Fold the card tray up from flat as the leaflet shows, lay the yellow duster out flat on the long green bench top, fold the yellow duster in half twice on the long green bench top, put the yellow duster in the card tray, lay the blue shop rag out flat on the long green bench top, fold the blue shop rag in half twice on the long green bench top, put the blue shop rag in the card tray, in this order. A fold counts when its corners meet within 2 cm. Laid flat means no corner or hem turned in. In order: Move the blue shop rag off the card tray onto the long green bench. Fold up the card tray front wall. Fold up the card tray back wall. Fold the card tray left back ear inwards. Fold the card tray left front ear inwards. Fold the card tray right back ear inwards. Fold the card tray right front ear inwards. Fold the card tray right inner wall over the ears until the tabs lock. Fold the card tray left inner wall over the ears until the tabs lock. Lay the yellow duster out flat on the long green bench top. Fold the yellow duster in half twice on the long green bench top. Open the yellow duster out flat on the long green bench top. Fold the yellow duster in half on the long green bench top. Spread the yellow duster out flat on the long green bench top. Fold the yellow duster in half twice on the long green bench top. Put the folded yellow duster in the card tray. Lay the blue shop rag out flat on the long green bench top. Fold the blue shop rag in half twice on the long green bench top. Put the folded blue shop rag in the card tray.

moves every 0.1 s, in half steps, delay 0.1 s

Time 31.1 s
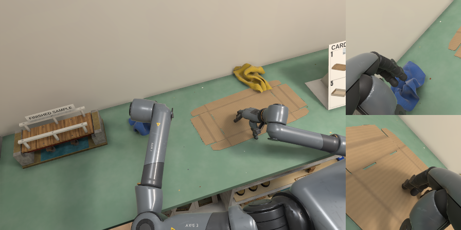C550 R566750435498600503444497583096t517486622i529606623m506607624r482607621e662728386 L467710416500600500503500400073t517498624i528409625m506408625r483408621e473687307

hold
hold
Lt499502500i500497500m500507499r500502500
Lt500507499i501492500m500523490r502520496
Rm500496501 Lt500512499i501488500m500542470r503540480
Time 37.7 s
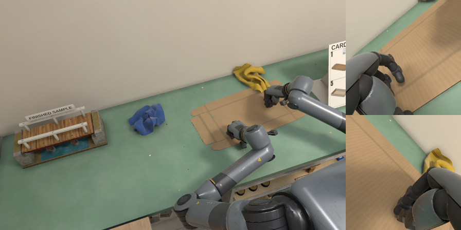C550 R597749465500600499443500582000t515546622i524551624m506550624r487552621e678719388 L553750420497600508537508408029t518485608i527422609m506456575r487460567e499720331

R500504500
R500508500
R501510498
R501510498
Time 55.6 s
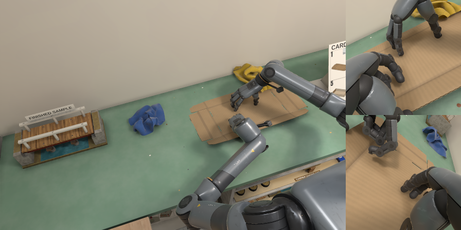C550 R569750468498600501403498478088t517494624i528599625m506600625r483599621e651705409 L560749429524597510531502405028t518484607i527422609m506456575r487460567e501721331

L496490516
L496490516t502500498
Rt502504501 L496492516t501501498
L496492516
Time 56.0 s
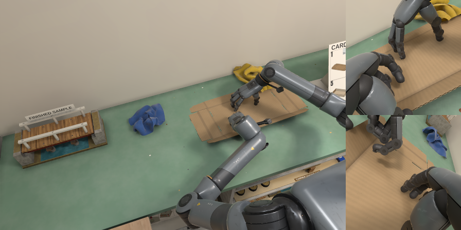C550 R569750468498600501403498478089t517494623i528599625m506600624r483599621e651705409 L559747430524597510531502405028t518483607i527422609m506456575r487460567e501721332

L496492516t501502498
Rm500501501 L496492516
Rt502505502 L496492514t501502498
L498492514
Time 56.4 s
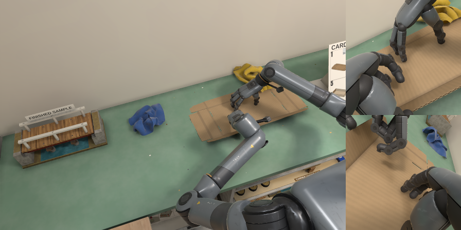C550 R569750468498600501403498477089t517494623i528599625m506600624r483599621e651705409 L559746432524597510531502405029t518484607i527422609m506456575r487460567e501720334

L498492514t500502498
L497494512
hold
hold
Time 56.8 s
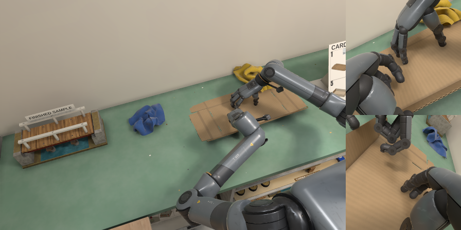C550 R569750468498600501403498477088t517494624i528599625m506599624r483599621e651705409 L558745433524597510532502405030t518485608i527422609m506456575r487460567e501720335

Lt500501498
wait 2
L494494508
Rm500501502 L491492511
Rt501504500 L486492512
L485492511t499501498
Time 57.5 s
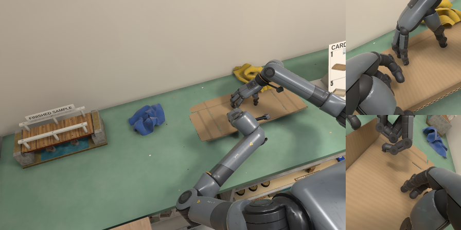C550 R569750468498600501403498477088t517495624i528599625m506600624r483599621e651705409 L558744434524597510532502405030t518485608i527422609m506456575r487460567e501719335

L484492513
L483492515t498501498
Rm500500501 L483494515
Rt501504501 L482494512
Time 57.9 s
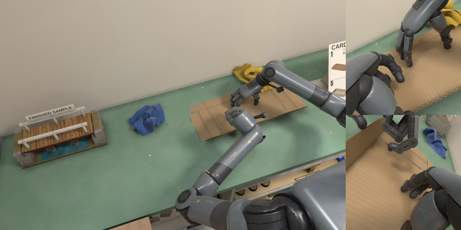C550 R569750468497600501403498477089t517494623i528599625m506600625r483599621e651705409 L556743435524597510532502405030t519486608i527422609m506456575r487460567e500718335

L482496512t498500498
L483496515t497500498
L484500513t498501499
L486502512t500501500
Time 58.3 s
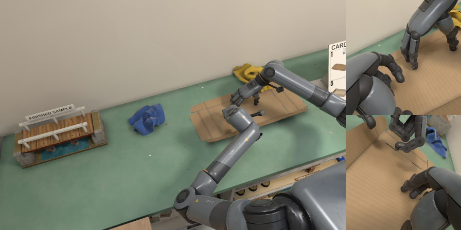C550 R569750468497600501403498477089t517494623i528599625m506599625r483599621e651705409 L553742437524597510532502405029t517484608i527422609m506456575r487460567e500717336

L488504512
L490504513
L490506513
Rm500501501 L490508513t501500500
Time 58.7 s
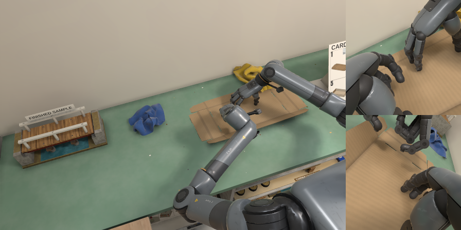C550 R569750468497600501403498477089t517494623i528599625m506599625r483599621e651705409 L550742438524597510532502405029t517485608i527422609m506456575r487460567e499717336

Rt501505502 L490508513
L491506511
L491508511e497494503
Rt501505501 L491508511
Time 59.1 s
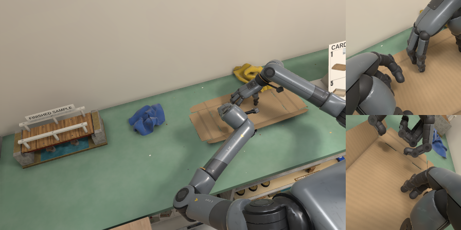C550 R569750468498600501403498477088t517494624i528599625m506599625r483599621e651705409 L549743440524597510532502405029t517485608i527422609m506456575r487460567e499716336

L494506510
Rm500501501
hold
hold
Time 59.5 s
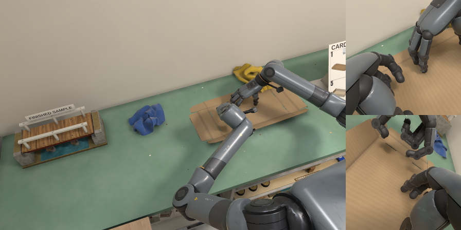C550 R569750468498600501403498477088t517495624i528599625m506600624r483599621e651705409 L548743442524597510532502405029t517485608i527422609m506456575r487460567e499716337

hold
hold
Rt501504500
L498506506
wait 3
L499504497
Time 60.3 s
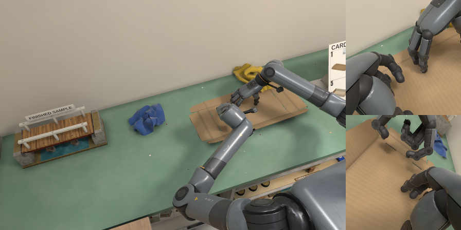C550 R569750468498600501403498477089t517494623i528599625m506600624r483599621e651705409 L548744442524597510532502405029t517485608i527422609m506456575r487460567e499716337

Rm500500501 L501504487
L502504479
L504502476
Rt500505502 L504502474500498500500
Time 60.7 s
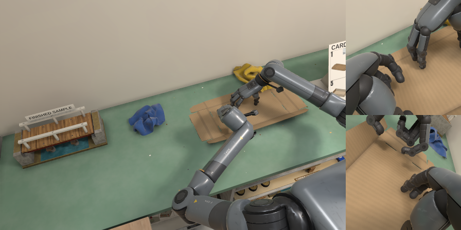C550 R569750468498600501403498477089t517494623i528599625m506600624r483599621e651705409 L548744438524597510532502405029t517485608i527422609m506456575r487460567e498717335

L503502471
L503504471
L505504472
L505504472
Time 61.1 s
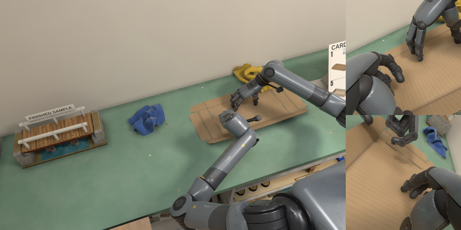C550 R569750468498600501403498477088t517494624i528599625m506599624r483599621e651705409 L549744431524596511533503406029t517485608i527422609m506456575r487460567e497718330

L504506474e489500480
L501514483
L499524493
Rt501505500 L500532500
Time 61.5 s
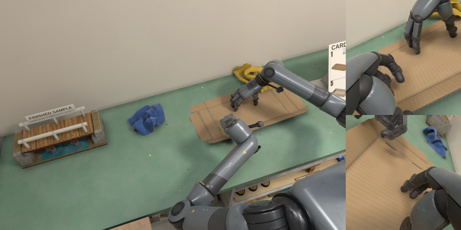C550 R569750468498600501403498478088t517494624i528599625m506599624r483599621e651705409 L550746426524597511533503406029t517485608i527422609m506456575r487460567e495719325

Rt501504500 L500534506
L496526516
L493514523
L491506522
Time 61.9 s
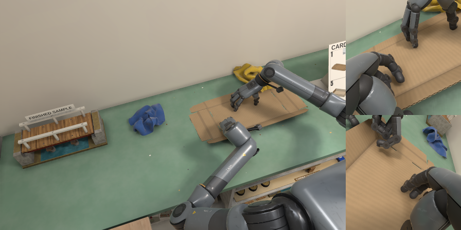C550 R569750468498600501403498477089t517494623i528599625m506599624r483599621e651705409 L550751427524597511533502405029t517485608i527422609m506456575r487460567e496720324

L493504517
L495502511
hold
hold
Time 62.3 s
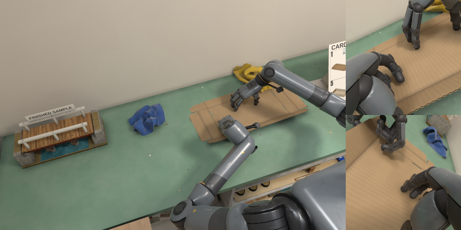C550 R569750468498600501403498477089t517494623i528599625m506599624r483599621e651705409 L549752429524597511533502406030t517485608i527422609m506456575r487460567e497720326

Rm500500502
Rt501505502
L497500507t499500500
L496498509
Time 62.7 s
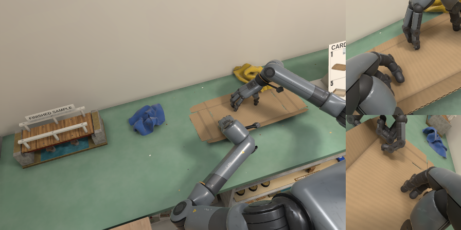C550 R569750468498600501403498477089t517494624i528599625m506599625r483599621e651705409 L549751429524597511533503406030t517485608i527422609m506456575r487460567e497720326

L496494514
L495492513
L494492515
Rt500505500 L494492515
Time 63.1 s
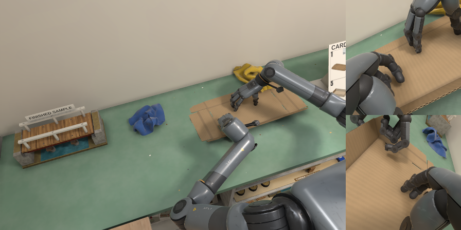C550 R569750468497600501403498477088t517495624i528599625m506599625r483599621e651705409 L549750431524596511533503405030t517486608i527422609m506456575r487460567e497720327

Rt500504500 L493492517t501499499
Rm500501501 L493492517
L492492518
L492494520
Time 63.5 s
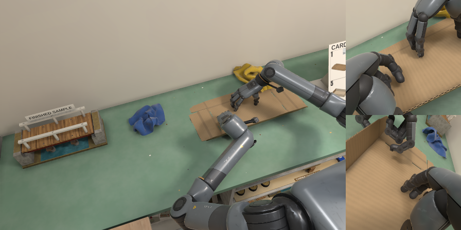C550 R569750468497600501403498478089t517494623i528599625m506599625r483599621e651705409 L548748433524597511533503405031t517486608i527422609m506456575r487460567e497719329

L493494521
L493496521t501498499
L493496521
L493496521
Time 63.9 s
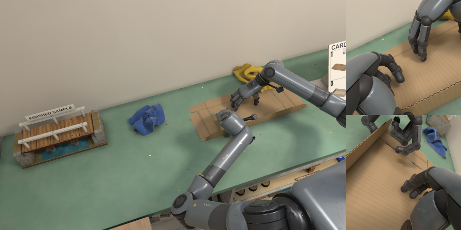C550 R569750468498600501403498478089t517494623i528599625m506600625r483599621e651705409 L547747436524597511533502405031t517486609i527422609m506456575r487460567e497718331

L493498517
L495502513t501497498
L495502511
Rt501504501m500500501
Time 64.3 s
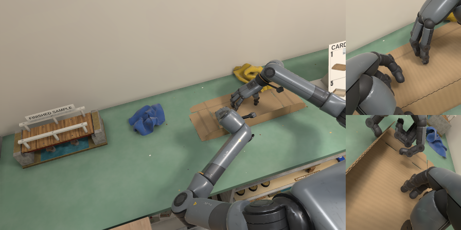C550 R569750468498600501403498478089t516494623i528599625m506600625r483599621e651705409 L546747438524597511533502405031t518486609i527422609m506456575r487460567e498717333

hold
Rt501505502
Lt500498498
Rt501506502 Lt499498498
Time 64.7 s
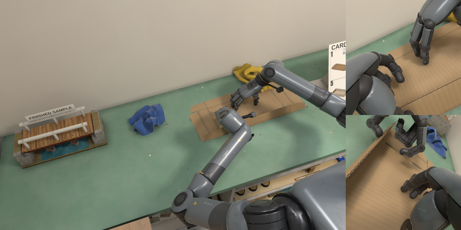C550 R569750468498600501403498478088t517494624i528599625m506599625r483599621e651705409 L546746438524597511533502405030t518485608i527422609m506456575r487460567e498717333

Rt501505501m500500501
Rt501502500i500499500
Rt500506501i500496501m500498500
Rt500513502i499492501m500495500
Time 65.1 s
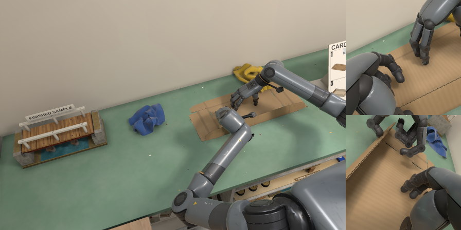C550 R569750468498600501403498478088t517495624i528599625m506599624r483599621e651705409 L546746438524597511533502405029t518485608i527422609m506456575r487460567e498717333

hold
Rt501510502i500496501m500497501
Rt501507501i500498500m500498501 Lt499499498
Rt501505501i500499500
Rt501503501i500501500m500499501
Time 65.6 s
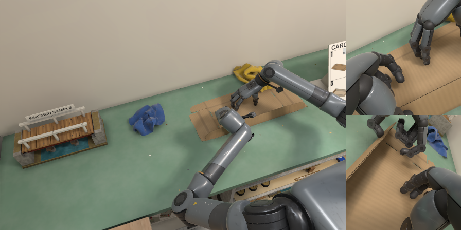C550 R569750467498600501403499477086t516495624i528596625m506599624r483599621e651705409 L546746438524597511533502406029t518485608i527422609m506456575r487460567e498717333

Rt501503501 L498504506t499500499
Rt501502500 L499504502
L499504497
Rt501504501 L500504496t499501499
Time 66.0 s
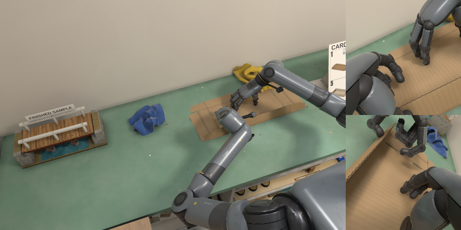C550 R569750467498600501403498477086t516495624i528597625m506599624r483599621e651705409 L546746438524596511533503406029t517484607i527422609m506456575r487460567e498717333

Rt501504501 L500506496
Rt501503501 L500506496
L500506496
Rt501502501m500500501 L500506496t499501499
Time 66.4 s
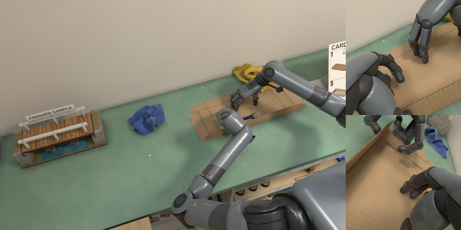C550 R569750467498600501403498477087t516494624i528597625m506599624r483599621e651705409 L547746436524596511533503406029t517485608i527422609m506456575r487460567e497718332

Rt501501500i500501499 L499504497
L500504500
Rt501504501i501500500m500499501 L499504502t499502499
Rt501508501i500497501m500498501
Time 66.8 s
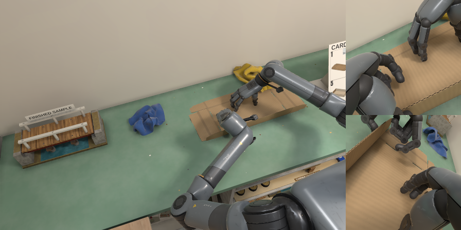C550 R569750467498600501403498477086t516495624i528597625m506599624r483599621e651705409 L547746435524597511533503406029t517485608i527422609m506456575r487460567e497718331

Rt501510501
Rt501507501i500498500 Lt500501499
Rt501505501i500499500m500499501
Rt501504501i501500500
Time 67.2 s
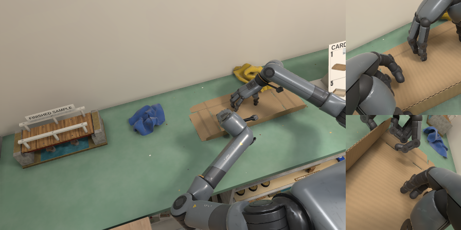C550 R569750467498600501403498477087t516494623i528597625m506599624r483599621e651705409 L547746434524597511533502406030t517485608i527422609m506456575r487460567e497718331

hold
Rt501503501i500501500m500500501
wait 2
Rt501502500i500501500 L497502507
L495502511
L496502516
L494502519e497492512
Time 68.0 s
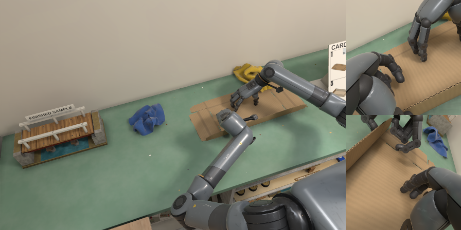C550 R569750467498600501403498477088t516493623i528598625m506599624r483599621e651705409 L547746435524597511533502406030t517486608i527422609m506456575r487460567e497718331

L493502521
L493504521t500500499
L493504521
L493506521
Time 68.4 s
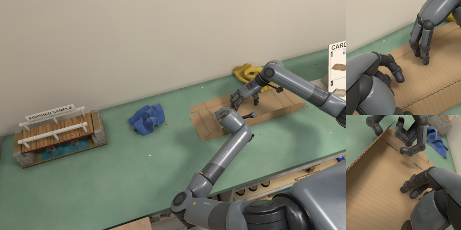C550 R569750467498600501403498477088t516493623i528598625m506599624r483599621e651705409 L546746438524597511533502405031t517486608i527422609m506456575r487460567e497717333

Rt501502501 L493506521
L493506521
L494508519t500499499
L493510517t500498499
